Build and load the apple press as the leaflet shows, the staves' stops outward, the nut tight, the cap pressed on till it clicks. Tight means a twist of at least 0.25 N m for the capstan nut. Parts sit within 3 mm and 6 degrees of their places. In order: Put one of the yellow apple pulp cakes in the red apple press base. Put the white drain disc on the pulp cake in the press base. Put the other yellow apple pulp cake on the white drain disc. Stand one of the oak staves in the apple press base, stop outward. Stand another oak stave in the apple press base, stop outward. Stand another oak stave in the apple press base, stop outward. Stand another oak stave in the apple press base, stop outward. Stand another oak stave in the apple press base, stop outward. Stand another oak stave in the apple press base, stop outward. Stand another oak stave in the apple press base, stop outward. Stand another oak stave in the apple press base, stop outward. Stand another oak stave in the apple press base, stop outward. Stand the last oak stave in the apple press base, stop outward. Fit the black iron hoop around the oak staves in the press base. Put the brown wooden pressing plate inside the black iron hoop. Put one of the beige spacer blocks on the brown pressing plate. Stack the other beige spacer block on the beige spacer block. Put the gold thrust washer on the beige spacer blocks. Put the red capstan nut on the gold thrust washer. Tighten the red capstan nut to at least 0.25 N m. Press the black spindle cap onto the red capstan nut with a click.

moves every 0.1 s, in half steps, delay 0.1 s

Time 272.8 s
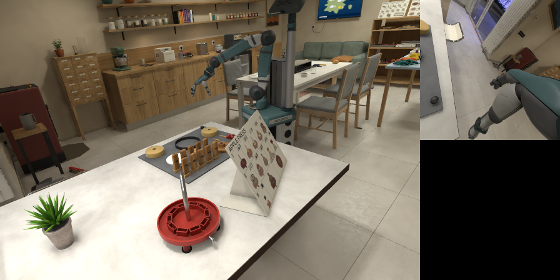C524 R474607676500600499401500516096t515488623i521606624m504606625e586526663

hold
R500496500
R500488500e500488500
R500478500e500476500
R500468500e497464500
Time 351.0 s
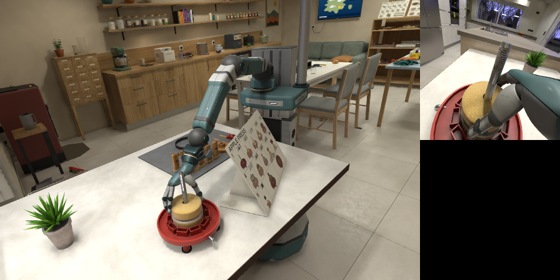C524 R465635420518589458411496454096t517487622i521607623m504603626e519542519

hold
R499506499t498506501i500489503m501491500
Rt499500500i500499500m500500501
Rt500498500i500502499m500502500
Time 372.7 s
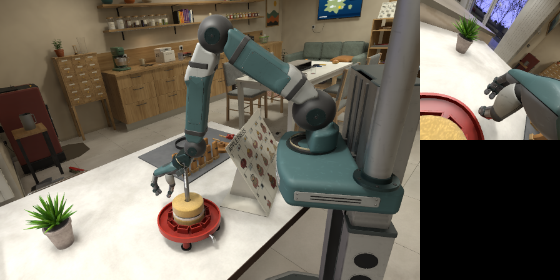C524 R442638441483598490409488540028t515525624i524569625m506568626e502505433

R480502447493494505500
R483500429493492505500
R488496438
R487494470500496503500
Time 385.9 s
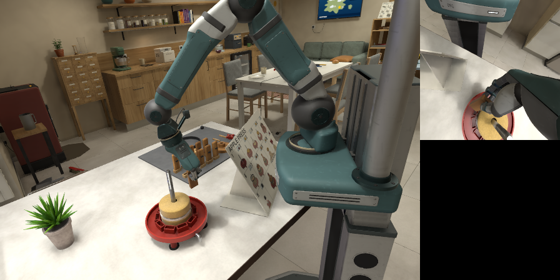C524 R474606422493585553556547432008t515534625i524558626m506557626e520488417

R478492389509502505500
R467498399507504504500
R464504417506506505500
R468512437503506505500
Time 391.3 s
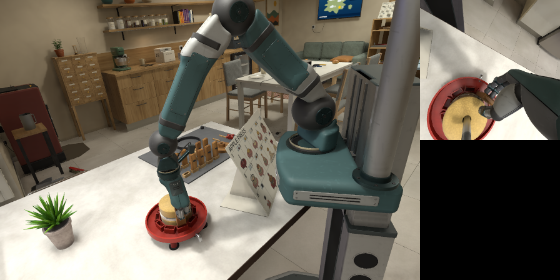C524 R462625408476580555533560427031t515526625i525571626m506571626e512494408

Rt500506500m501505503
Ri500498500m500496501
Ri500499500m500494500
Rt500505500m500495500
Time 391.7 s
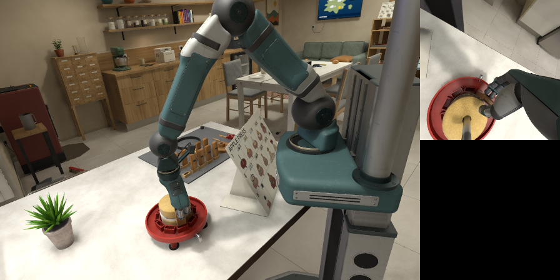C524 R462626408476580555533560427023t515529625i524569626m506565625e512495408

Rt500501499m500496500
Rm500496500
Rt500506498i500498499m500501500
Rt501513497i499495499m500500499
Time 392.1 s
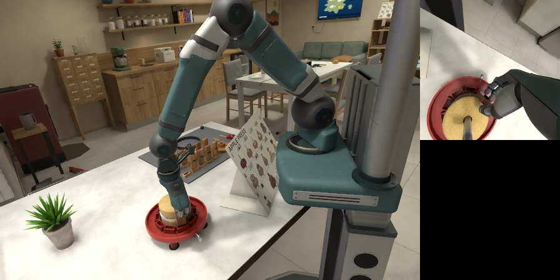C524 R462626408476580555533560427022t515528625i524570626m506560625e512495408

Rt501516496i499493499m500497499
Rt501515496i499494499m500494498
Rt500513497
hold
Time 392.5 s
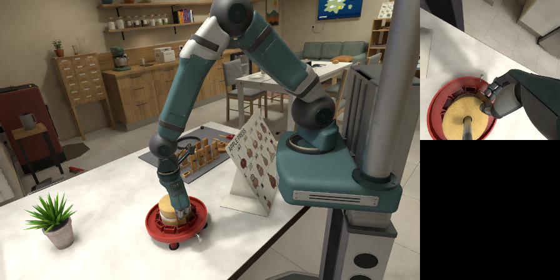C524 R462626408476580555533560427017t516532624i524567625m506562624e512495408

R500504503t500512497
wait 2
Rt500510497m500496499
Ri500496499
R500504500500498500500t499509497
R503504497t499508498i500497499m500497499
R508500488500496500500m500496499
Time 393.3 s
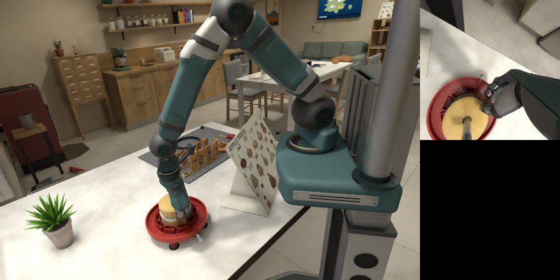C524 R462626408476580555534560427017t516532624i524567625m506562625e512495408

R511496478500492500500t499507498m500495498
R516492466500488500500t500504499i500499500
R520490459500488500500t500501500m500497499
R515494471500492500500
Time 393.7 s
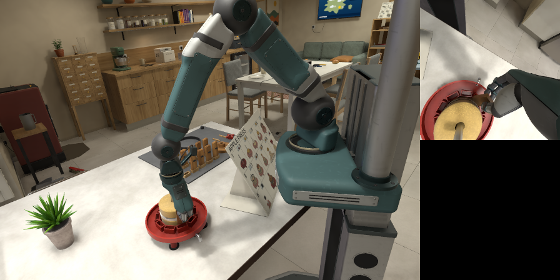C524 R465625401472580553539560430012t515536623i524566625m506560624e514493405

R505498488t500501500
hold
Rt500502499i499499500m500498499
hold
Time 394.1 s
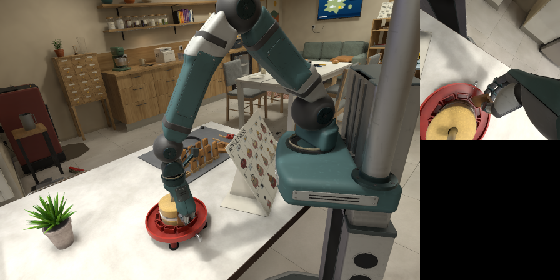C524 R466624400471580553540560431012t515535624i524566625m506560624e515493404

hold
R505500507499490507500t500502500i500499500
R511502512497482513500
R515502516497478519500m500497500
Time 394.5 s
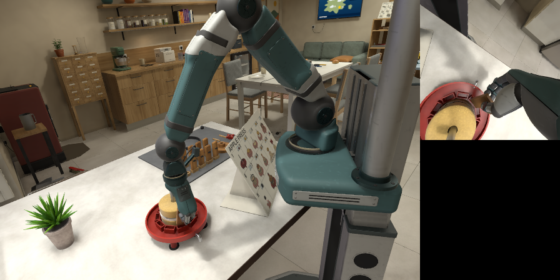C524 R466625401466579551541561432012t515536624i523565625m506559624e516492404

R512502513498480517500t500503499m500497499
R506508508499488510500i500499500
R501512501t500504499i500498500m500496499
R504510496500498500500m500496499
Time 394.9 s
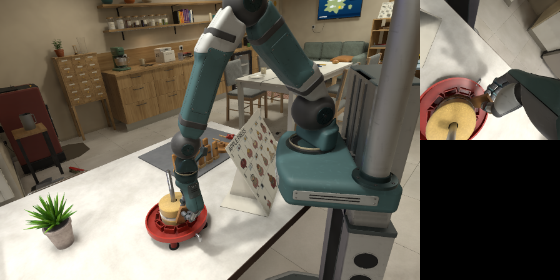C524 R467626403453576545542564436011t515536624i523565625m506559624e519490406

R507504493
R511502496t500505499i500498499m500496498
R510502501
R504502504
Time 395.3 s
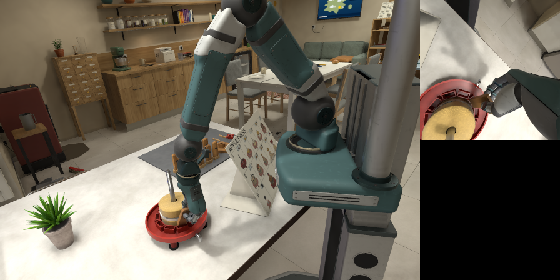C524 R469627402453576544543564436010t515536624i523564625m506558624e518490405

R499504504t500504499i500499500
R496504504t500501500i500499500m500499500
R492502503500502500500t500499500i500501500m500501500
R488502505t500497500i500504500m500504500
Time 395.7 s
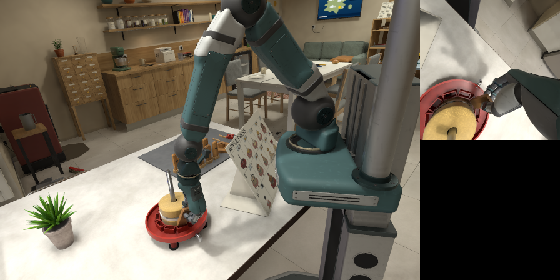C524 R469627402453576545543564436011t515535624i523563625m507558624e518490405

R482502505500502500500t500500499i500501500m500501500
R478502507500504500500t500499500i500502500m500502500
R479500508500504500500t500493500i500505500m500506500
R482500511500504500500t500492501i500503501m500507501
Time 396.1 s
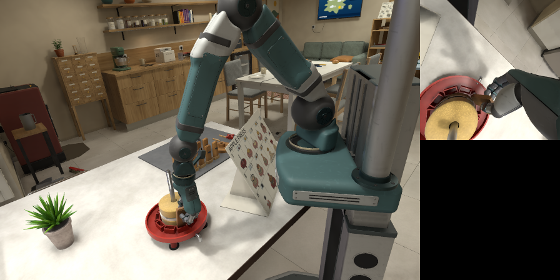C524 R465628404454576546541564435015t515534624i523566625m507561624e516492406

R487500512500504500500t500493500i500501501m500506501
R491502513500504500500m500505502
R492504515500504500500m500507502
R492506515m500508503
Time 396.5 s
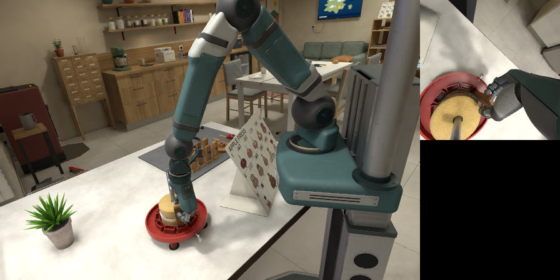C524 R463627406456576547540564434024t515526624i524568626m506563623e515492407

R492506512500502500500m500510504
Rm500512505
Rm500514505
Ri501500500m501515506
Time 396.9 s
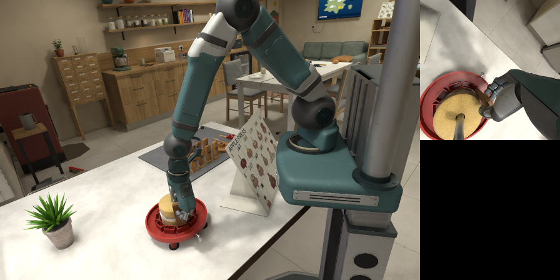C524 R462627407456576547539564433024t515526624i524568626m506562622e515492408

Rm501516506
Rm501517506
Rm501519506
Rm501519506
